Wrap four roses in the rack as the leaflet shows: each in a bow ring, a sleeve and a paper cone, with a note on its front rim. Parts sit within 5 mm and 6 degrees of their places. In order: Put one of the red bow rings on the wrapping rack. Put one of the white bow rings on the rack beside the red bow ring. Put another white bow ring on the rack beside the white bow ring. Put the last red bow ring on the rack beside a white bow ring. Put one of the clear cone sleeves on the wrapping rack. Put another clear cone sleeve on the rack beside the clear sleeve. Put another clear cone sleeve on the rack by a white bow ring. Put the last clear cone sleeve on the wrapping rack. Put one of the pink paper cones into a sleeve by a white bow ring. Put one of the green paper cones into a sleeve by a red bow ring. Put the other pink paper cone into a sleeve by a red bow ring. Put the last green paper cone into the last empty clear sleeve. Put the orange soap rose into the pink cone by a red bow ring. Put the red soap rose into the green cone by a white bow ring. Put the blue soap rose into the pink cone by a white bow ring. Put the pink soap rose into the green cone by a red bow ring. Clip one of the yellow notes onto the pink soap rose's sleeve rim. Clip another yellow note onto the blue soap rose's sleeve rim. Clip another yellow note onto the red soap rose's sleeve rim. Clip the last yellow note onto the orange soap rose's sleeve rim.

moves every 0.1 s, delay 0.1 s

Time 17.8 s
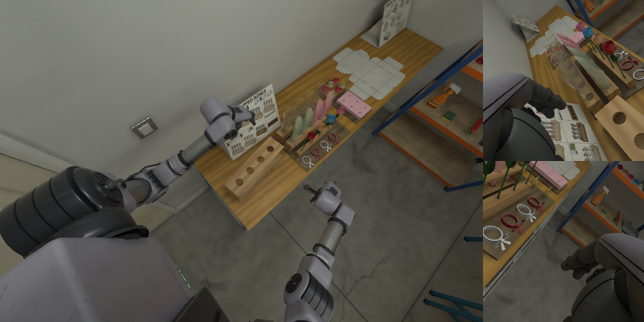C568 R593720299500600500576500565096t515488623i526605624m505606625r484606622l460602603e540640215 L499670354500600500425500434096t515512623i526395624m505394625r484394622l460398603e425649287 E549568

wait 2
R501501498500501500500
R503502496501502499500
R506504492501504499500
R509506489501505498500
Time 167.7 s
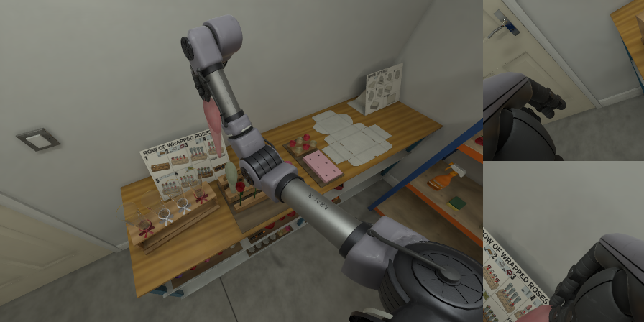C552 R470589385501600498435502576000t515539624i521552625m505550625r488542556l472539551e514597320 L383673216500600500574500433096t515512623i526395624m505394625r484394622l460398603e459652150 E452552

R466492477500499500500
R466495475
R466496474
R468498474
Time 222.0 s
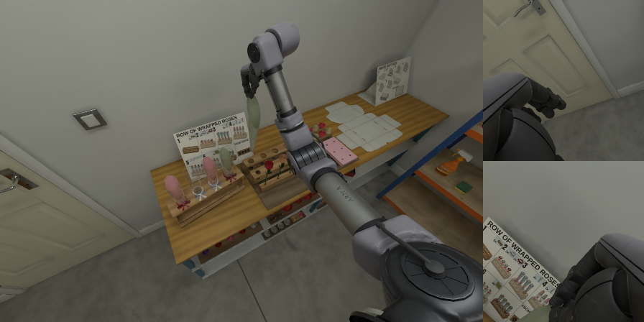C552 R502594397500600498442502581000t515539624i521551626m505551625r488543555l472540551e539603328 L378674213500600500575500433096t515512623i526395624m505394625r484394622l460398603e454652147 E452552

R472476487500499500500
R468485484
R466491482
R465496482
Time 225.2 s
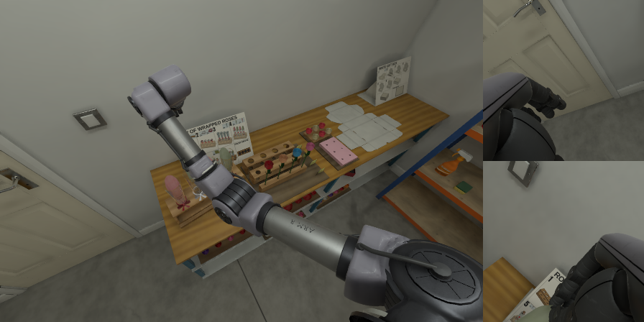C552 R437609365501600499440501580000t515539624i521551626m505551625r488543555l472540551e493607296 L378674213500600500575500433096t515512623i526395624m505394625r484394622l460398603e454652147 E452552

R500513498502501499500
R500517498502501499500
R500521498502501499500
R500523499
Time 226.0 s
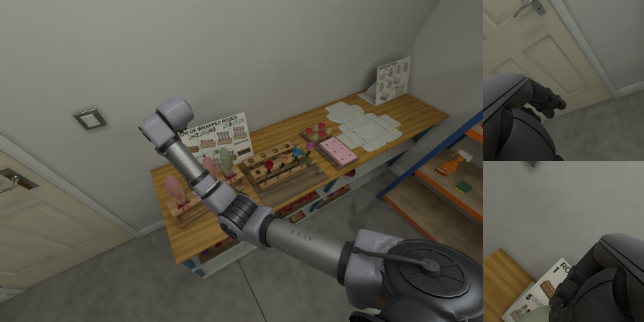C552 R437627364502600503441499581000t515539624i521551626m505551625r488543555l472540551e496618291 L378674213500600500575500433096t515512623i526395624m505394625r484394622l460398603e454652147 E452552

R500528501
R500528501
R500527501
R500524500
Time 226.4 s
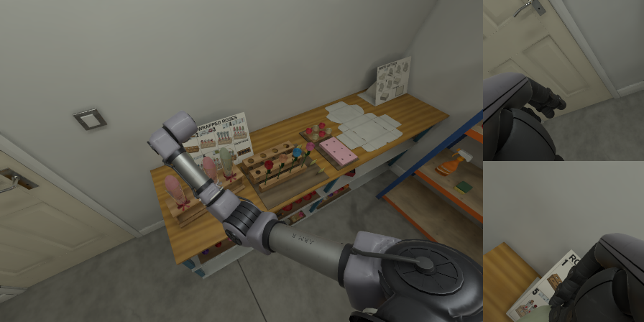C552 R437639364503600503441499581000t515539624i521551626m505551625r488543555l472540551e498623289 L378674213500600500575500433096t515512623i526395624m505394625r484394622l460398603e454652147 E452552

R500521500
R500518500
R500515500
R500511499
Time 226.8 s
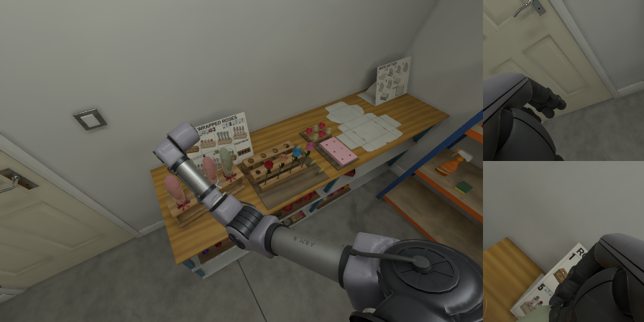C552 R437648364502600503441499581000t515539624i521551626m505551625r488543555l472540551e501627287 L378674213500600500575500433096t515512623i526395624m505394625r484394622l460398603e454652147 E452552

R500508500
hold
R500502500
hold
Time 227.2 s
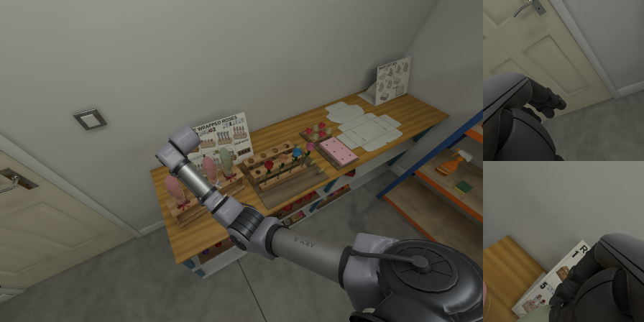C552 R437650364502600503441499581000t515539624i521551626m505551625r488543555l472540551e501628286 L378674213500600500575500433096t515512623i526395624m505394625r484394622l460398603e454652147 E452552

hold
hold
R500502500
R500504500
R500505500
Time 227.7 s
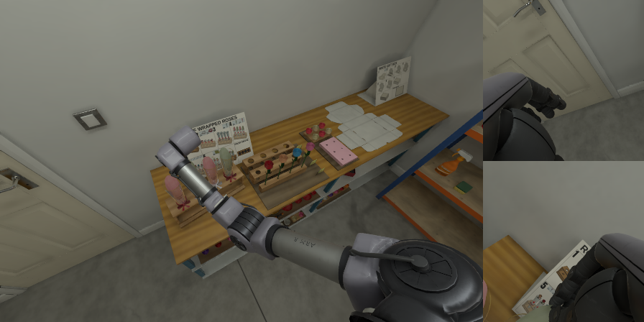C552 R437651364502600503441499581000t515539624i521551626m505551625r488543555l472540551e501628286 L378674213500600500575500433096t515512623i526395624m505394625r484394622l460398603e454652147 E452552

R500505500
R500505500
R500505500
R500505500
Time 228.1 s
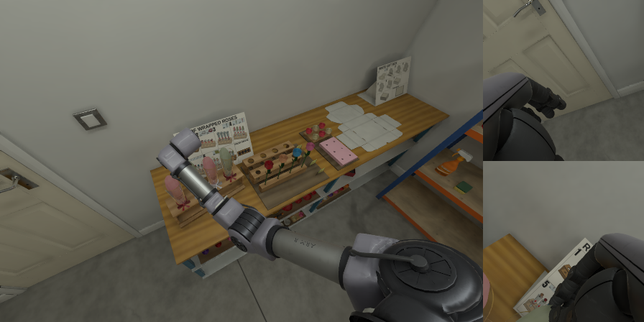C552 R437653364502600503441499581000t515539624i521551626m505551625r488543555l472540551e502628286 L378674213500600500575500433096t515512623i526395624m505394625r484394622l460398603e454652147 E452552

R500505500
R500506500
R500506500
R500506500
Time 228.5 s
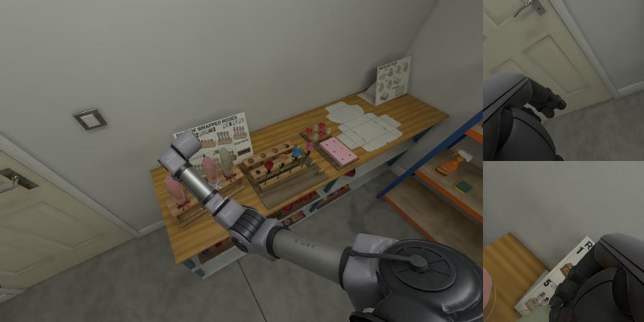C552 R437656364502600503441499581000t515539624i521551626m505551625r488543555l472540551e502629286 L378674213500600500575500433096t515512623i526395624m505394625r484394622l460398603e454652147 E452552

R500505500
R500505500
R500505500
R500506500
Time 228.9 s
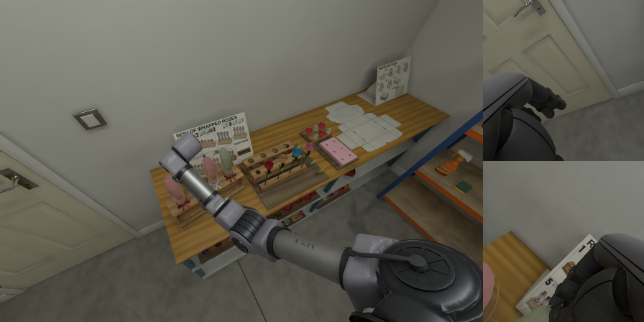C552 R437658364502600503441499581000t515539624i521551626m505551625r488543555l472540551e503630285 L378674213500600500575500433096t515512623i526395624m505394625r484394622l460398603e454652147 E452552

R500506500
R500506500
R500505500
R500505500
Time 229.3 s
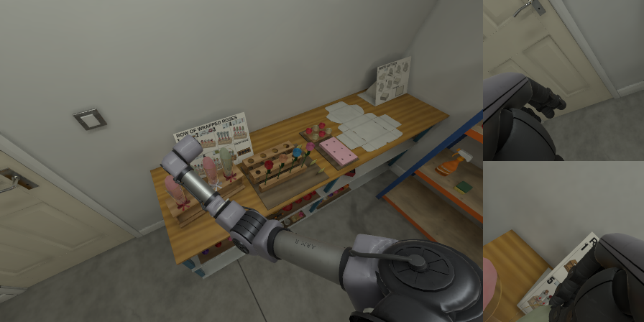C552 R437661364502600503441499581000t515539624i521551626m505551625r488543555l472540551e503630285 L378674213500600500575500433096t515512623i526395624m505394625r484394622l460398603e454652147 E452552

R500505501
R500505500
R500500500
hold
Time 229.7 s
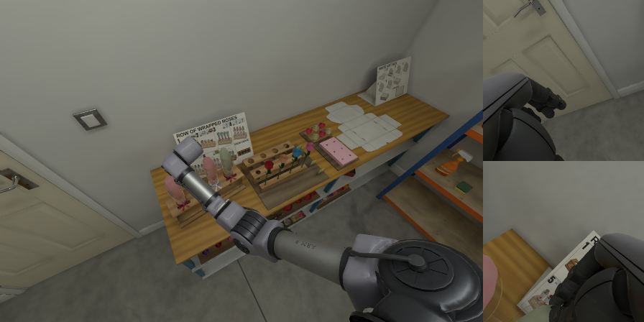C552 R437662365502600503441499581000t515540624i521551626m505551625r488543555l472540551e503630285 L378674213500600500575500433096t515512623i526395624m505394625r484394622l460398603e454652147 E452552

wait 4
Rt501507497i500495498
Rt500503499i500498499m500499499
Rt500499500i500501500m500501500
hold
Ri500501500m500501500
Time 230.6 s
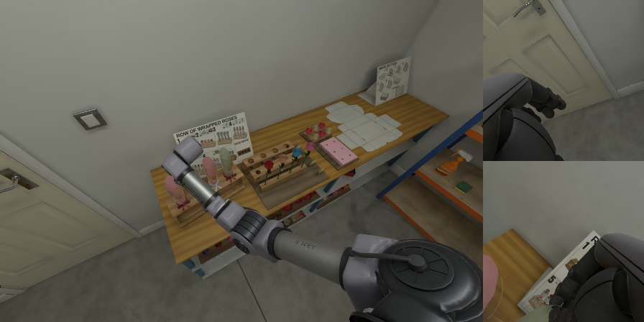C552 R437662365502600503441499581000t515538624i521552626m505552625r488543555l472540551e503630285 L378674213500600500575500433096t515512623i526395624m505394625r484394622l460398603e454652147 E452552

Rt500499500i500501500m500501500
Rt500498500i500502500m500503500
R500499500t500494500i501507500m500507500r500499502l500499502
Rt500491500i501512500m500510500r500498506l500499504
Rt500491500i501511500m500510500r500498508l501498505
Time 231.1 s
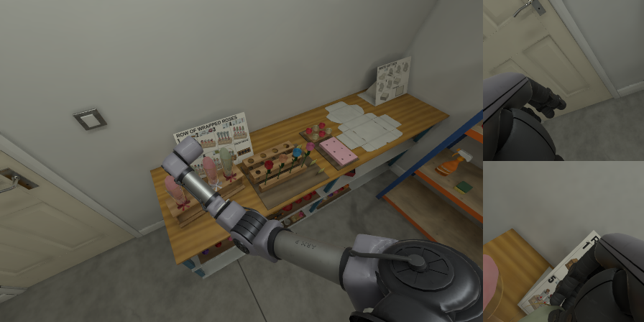C552 R437662364502600503441499581005t515535624i521555626m505556625r488543556l472540552e503630285 L378674213500600500575500433096t515512623i526395624m505394625r484394622l460398603e454652147 E452552

Rr500498506l500499505
Rt500498500r500499504l500499504
Rr500500503
Rt500501500
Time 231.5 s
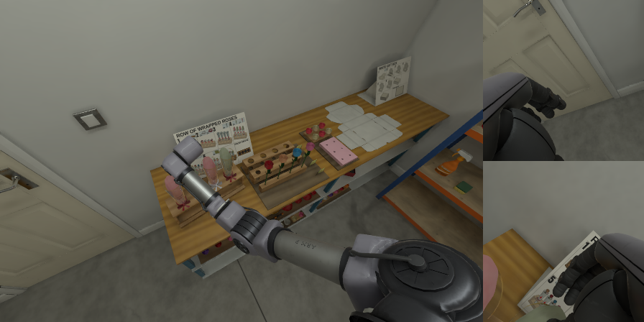C552 R437662364502600503441499581024t515527624i522566626m505566625r489540564l473538558e503630285 L378674213500600500575500433096t515512623i526395624m505394625r484394622l460398603e454652147 E452552

Rl500500501
R500498500
R500496500
R500495500
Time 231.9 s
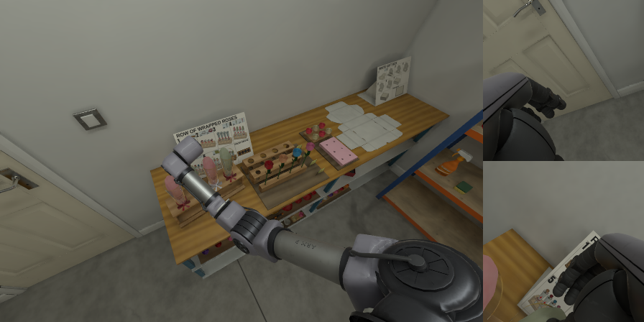C552 R437661364502600503441499581023t515528624i522566626m505566625r489540566l473538559e503630285 L378674213500600500575500433096t515512623i526395624m505394625r484394622l460398603e454652147 E452552

R500495500
hold
hold
R500500499
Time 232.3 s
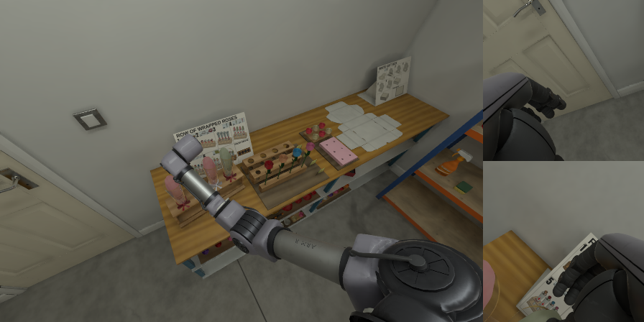C552 R437659365502600503441499581023t515528624i522566626m505566625r489540566l473538560e503630285 L378674213500600500575500433096t515512623i526395624m505394625r484394622l460398603e454652147 E452552

hold
hold
R500497500e500496501 L500496500e500497500
R500489500e500489501 L500489500e500489500
R500481501e500481501 L500481500e500482500
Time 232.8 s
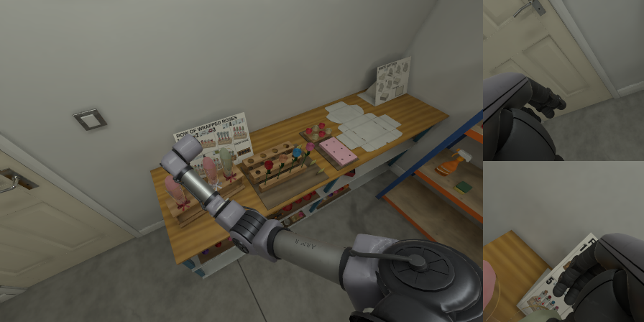C552 R441655372502600503441499581023t515528624i522566626m505566625r489540566l473538560e506626293 L381670221500600500574500433096t515512623i526395624m505394625r484394622l460398603e457648155 E452552

R500475501e500478501 L500476500e499478500
R500474500e499477501 L500474500e498478500
R500476500e499478500 L500477500e498478500
R500478500e500479500 L500479500e499479500
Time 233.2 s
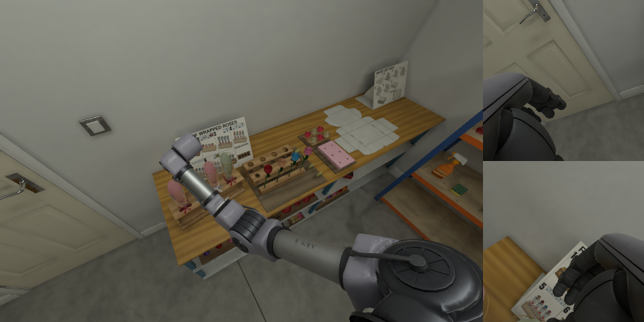C553 R438656368502600503442499581023t515528624i522566626m505566625r489540566l473538560e503630288 L378671216500600500574500433096t515512623i526395624m505394625r484394622l460398603e453652150 E452552

R500481500e500480500 L500481500e500480500
R500483500e500480500 L500482500e501480500
R500489500e501484499 L500489500e503483501
L500496500
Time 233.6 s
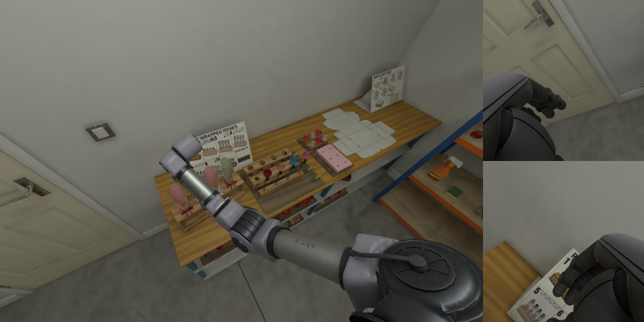C552 R446656369502600503442499581023t515528624i522566626m505566625r489540566l473538560e511627290 L386670217500600500574500433096t515512623i526395624m505394625r484394622l460398603e462649151 E452552

hold
hold
hold
hold
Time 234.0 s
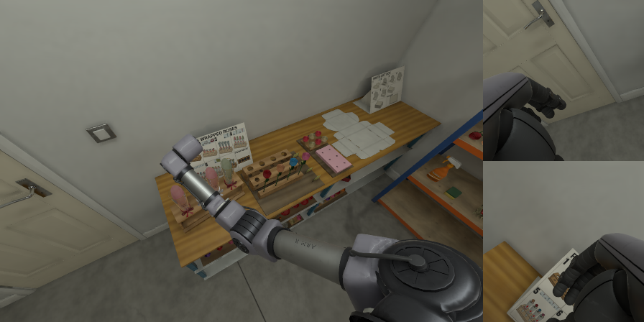C553 R441659368502600503442499581023t515528624i522566626m505566625r489540566l473538560e506630289 L381674217500600500574500433096t515512623i526395624m505394625r484394622l460398603e457652151 E452552

R504500500500499500500t500496500i500503500m500504500
R510501501500497500500t500493500i501507500m500507500
R518502503500495500500t500490500i501510500m500509500
R525502505499493500500t500489500i501510500m500510500
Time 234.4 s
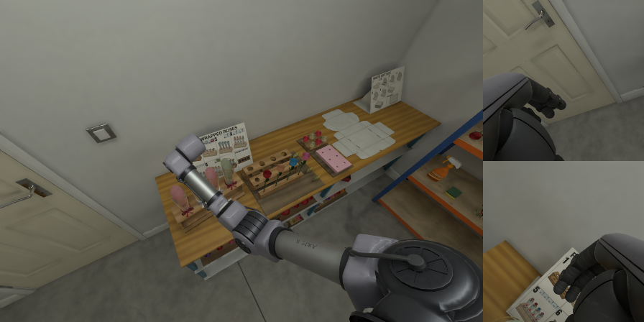C553 R444659369502600503439499579033t515523624i523571626m505571625r489540566l473538560e508631289 L381674217500600500574500433096t515512623i526395624m505394625r484394622l460398603e457652151 E452552

R533504507499491500500t500489500i501510500m500511500
R539505508500490501500t500491500i501508500m500508500
R544505509499489501500
R548505509499487500500m500502500
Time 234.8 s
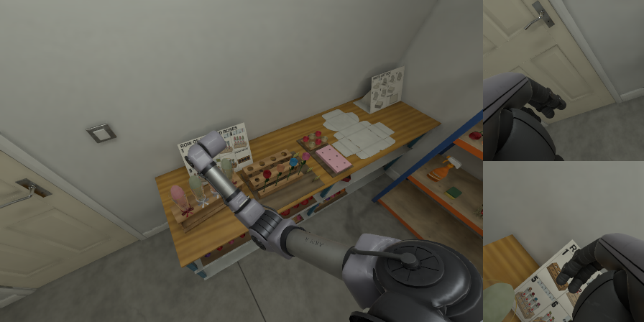C552 R459661371501600503429499570058t515510624i524583626m505583625r489540566l473538560e520638292 L381674217500600500574500433096t515512623i526395624m505394625r484394622l460398603e457652151 E452552

R549505510499487500500
R550506510499487500500
R548506510499487501500
R549506510499486501500
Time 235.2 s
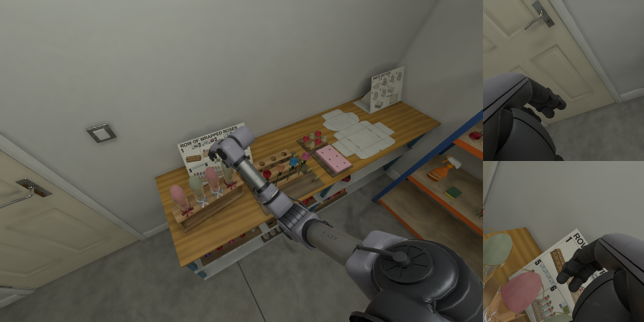C553 R479663375501600503417499555061t515509624i524584626m505584625r489540566l473538560e542642300 L381674217500600500574500433096t515512623i526395624m505394625r484394622l460398603e457652151 E452552

R550506510499486501500
R549505509499487501500
R550505509499487500500
R549505510499488500500
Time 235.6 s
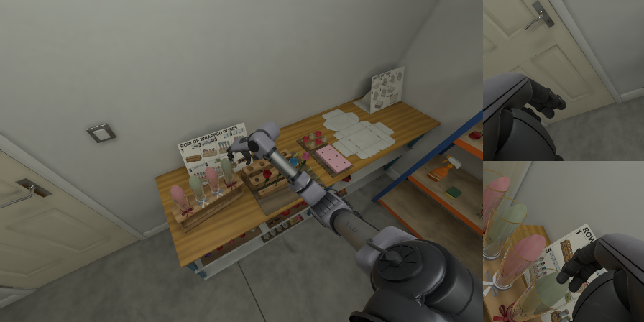C553 R501666379499600502407499537061t515509624i524584626m505585625r489540566l473538560e568638308 L381674217500600500574500433096t515512623i526395624m505394625r484394622l460398603e457652151 E452552

R548505510499487501500
R548505510499487501500
R549505510499487501500
R550506510499487501500
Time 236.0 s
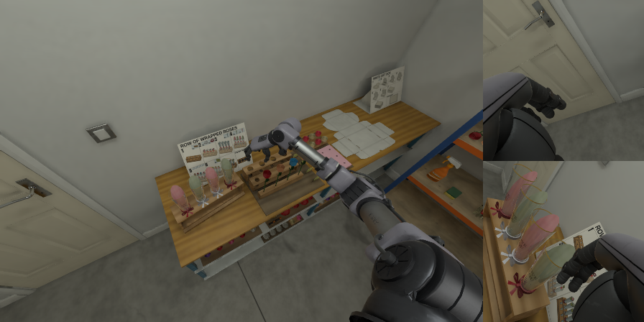C553 R521668383499600501402499518061t515509624i524584626m505585625r489540566l473538560e589626313 L381674217500600500574500433096t515512623i526395624m505394625r484394622l460398603e457652151 E452552

R547508510499488501500
R542510509499489500500
R535515508499492500500
R529520507499494500500
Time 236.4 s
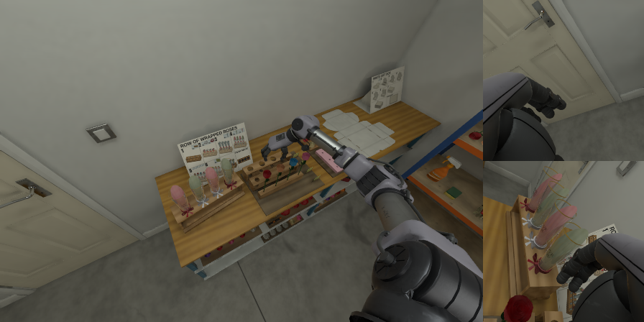C553 R541672387498600500400498501061t515509624i524584626m505585625r489540566l473538560e598615316 L381674217500600500574500433096t515512623i526395624m505394625r484394622l460398603e457652151 E452552

R520524506
R515524506500498499500
R511523505
R508521504
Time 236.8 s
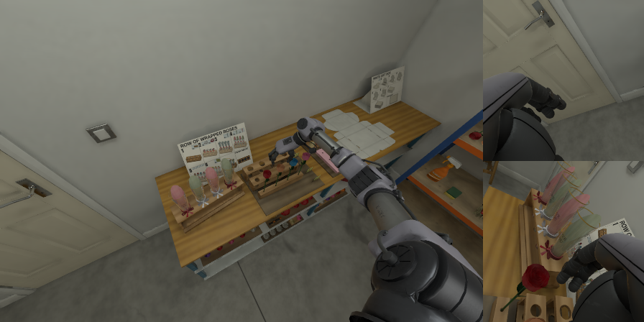C553 R549682390498600499400498496061t515509624i524584626m505585625r489540566l473538560e593617318 L381674217500600500574500433096t515512623i526395624m505394625r484394622l460398603e457652151 E452552

R506517503
R504511502
R502505501
R501502500
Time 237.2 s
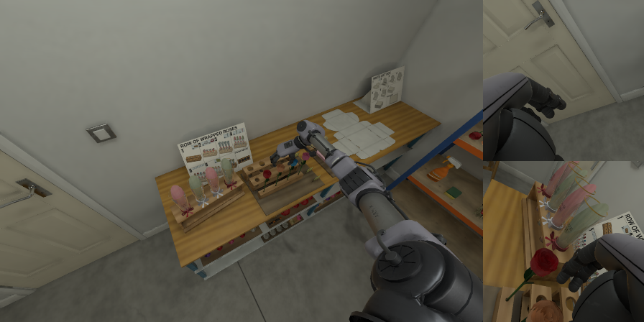C553 R552688391498600499400498496061t515509624i524584626m505585625r489540566l473538560e588620319 L381674217500600500574500433096t515512623i526395624m505394625r484394622l460398603e457652151 E452552

hold
hold
R500503501
R500506502
R500507502
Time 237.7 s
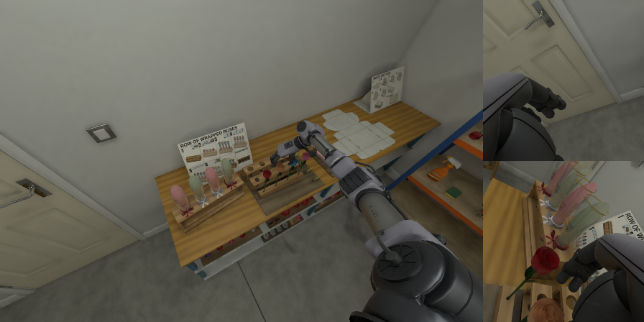C553 R552689391498600499400498496061t515509624i524584626m505585625r489540566l473538560e587620319 L381674217500600500574500433096t515512623i526395624m505394625r484394622l460398603e457652151 E452552

R500507502
R500508502
R499508501
R500507500
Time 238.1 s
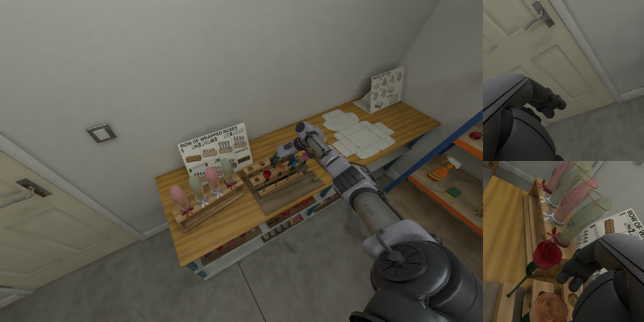C553 R552692392498600499400498496061t515509624i524584626m505585625r489540566l473538560e582620320 L381674217500600500574500433096t515512623i526395624m505394625r484394622l460398603e457652151 E452552

R501506500
hold
hold
hold
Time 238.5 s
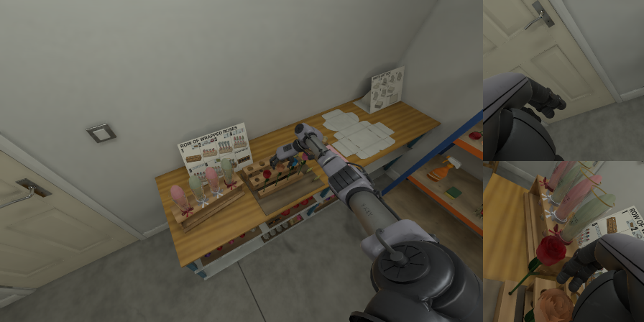C553 R552695392498600499400498496061t515509624i524584626m505585625r489540566l473538560e580621321 L381674217500600500574500433096t515512623i526395624m505394625r484394622l460398603e457652151 E452552

hold
Rt500505500i500497500m500497500
Rt500508500i499494500m500493500
Rt500511500i499491500m500490500
Rt500511500i499490500m500489500
